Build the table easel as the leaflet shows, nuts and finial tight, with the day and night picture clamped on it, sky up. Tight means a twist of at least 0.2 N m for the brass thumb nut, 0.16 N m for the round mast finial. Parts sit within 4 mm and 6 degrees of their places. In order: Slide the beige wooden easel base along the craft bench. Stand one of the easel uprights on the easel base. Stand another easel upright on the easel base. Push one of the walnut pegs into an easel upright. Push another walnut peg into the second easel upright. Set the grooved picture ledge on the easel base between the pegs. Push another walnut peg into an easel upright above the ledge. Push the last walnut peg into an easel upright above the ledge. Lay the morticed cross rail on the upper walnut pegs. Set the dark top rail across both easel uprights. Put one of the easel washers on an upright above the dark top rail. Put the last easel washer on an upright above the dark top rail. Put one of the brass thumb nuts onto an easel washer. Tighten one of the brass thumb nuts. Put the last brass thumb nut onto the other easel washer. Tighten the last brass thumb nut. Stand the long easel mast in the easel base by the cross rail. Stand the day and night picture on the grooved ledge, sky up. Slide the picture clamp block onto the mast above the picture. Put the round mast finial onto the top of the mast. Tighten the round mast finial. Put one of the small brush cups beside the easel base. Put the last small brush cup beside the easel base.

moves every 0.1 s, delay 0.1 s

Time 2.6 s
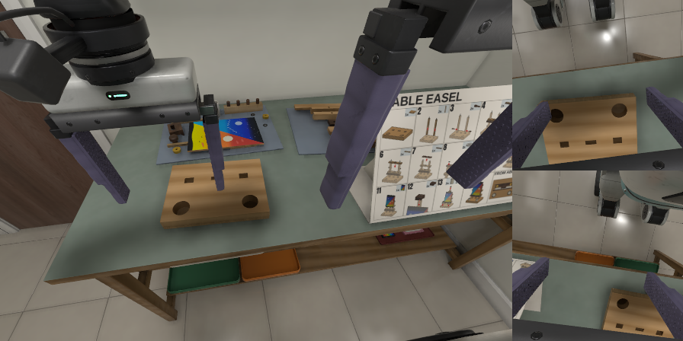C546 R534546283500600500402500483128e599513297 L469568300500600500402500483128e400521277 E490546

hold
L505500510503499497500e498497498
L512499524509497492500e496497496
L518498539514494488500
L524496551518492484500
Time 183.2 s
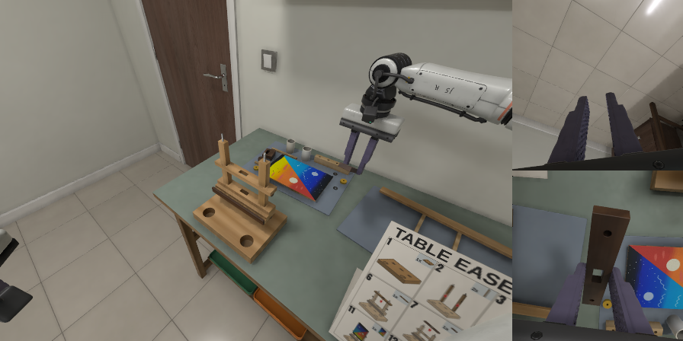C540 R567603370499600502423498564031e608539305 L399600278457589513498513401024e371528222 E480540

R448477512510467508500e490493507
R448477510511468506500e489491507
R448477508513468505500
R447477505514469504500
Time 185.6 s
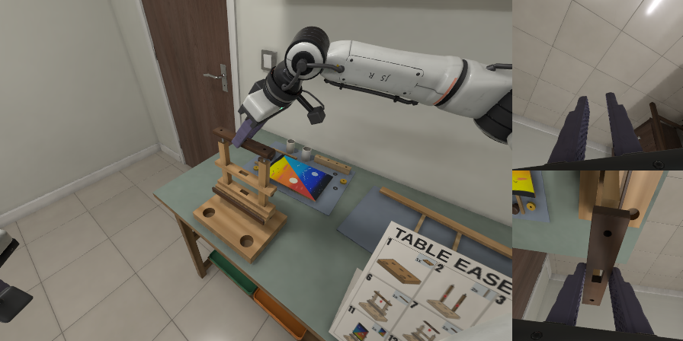C540 R490579369455582536437500422031e589534317 L399600278457589513498513401024e371528222 E480540

R500506500
R500505500
R500505500
R500505500
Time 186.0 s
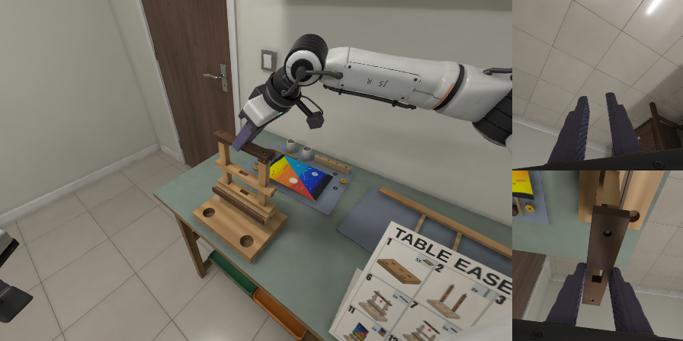C540 R490582369455582536437500422031e589535317 L399600278457589513498513401024e371528222 E480540

R500505500
R501505500
R501506500
R500505500
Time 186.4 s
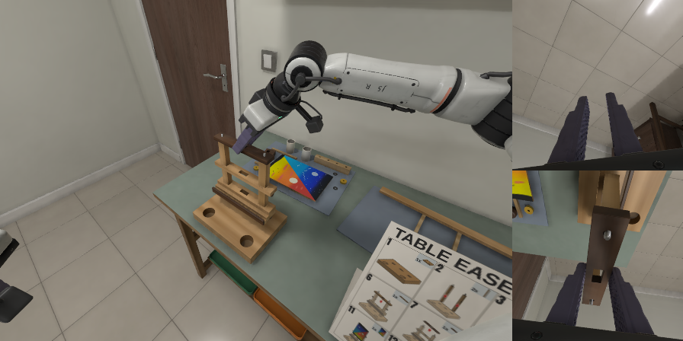C540 R490584369455582536437500422031e589536317 L399600278457589513498513401024e371528222 E480540

R500505500
R500504500
R500504500
R500504500
hold
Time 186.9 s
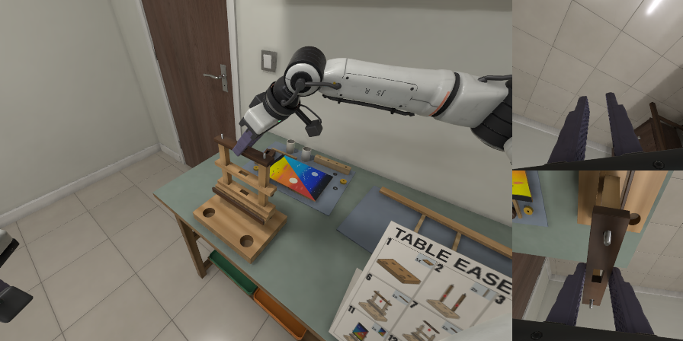C540 R490586369455582536437500422031e589537317 L399600278457589513498513401024e371528222 E480540

R500500500500500500500
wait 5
R500501500499500500514
R501501500499500500511
hold
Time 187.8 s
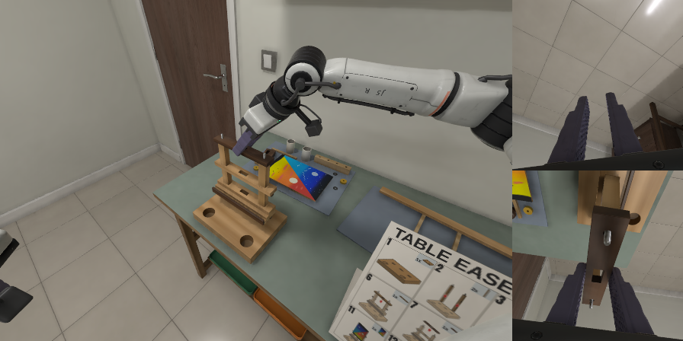C540 R490585369455582536437500422031e589537317 L399600278457589513498513401024e371528222 E480540

R500501500500500499500
hold
hold
hold
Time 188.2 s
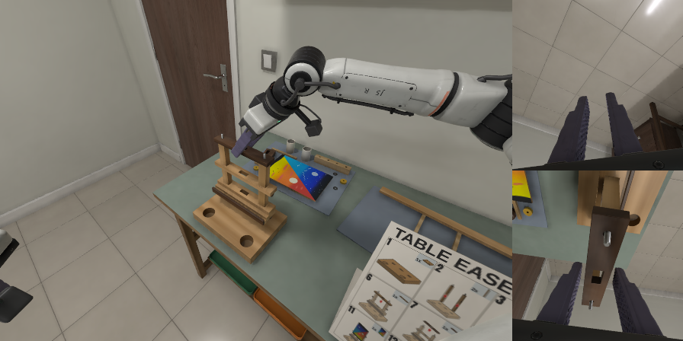C540 R490586369455582536437500422042e589537317 L399600278457589513498513401024e371528222 E480540

hold
R506489496
R512478491
R515472488
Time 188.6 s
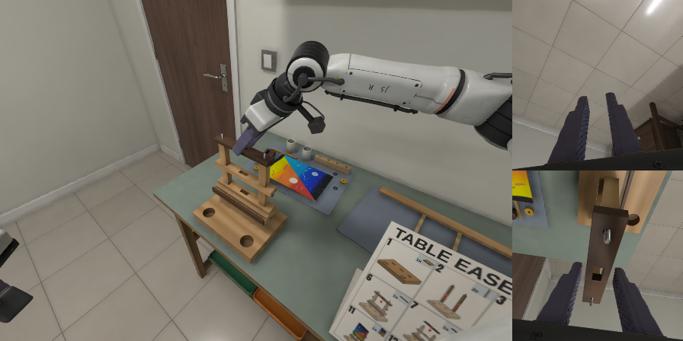C540 R492582368455582536437500422042e590536316 L399600278457589513498513401024e371528222 E480540

R518474488499501500488
R531486497497504499500
R546500506495509499500
R555514513493512498500
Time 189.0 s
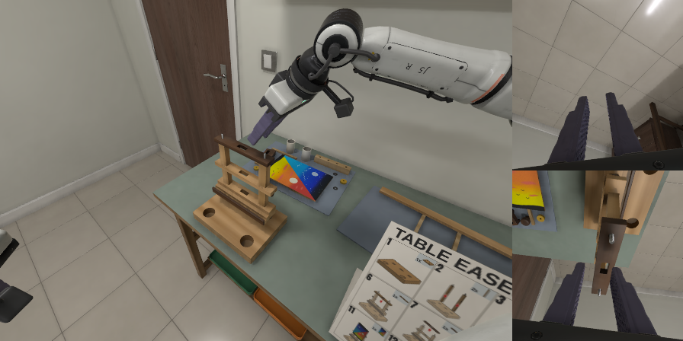C540 R503574365458583536434498425030e598533312 L399600278457590513498513401024e371528222 E480540

R558524515493514497500
R558528509492515497500e525507481
R559529500492515498500
R558529488492515498500
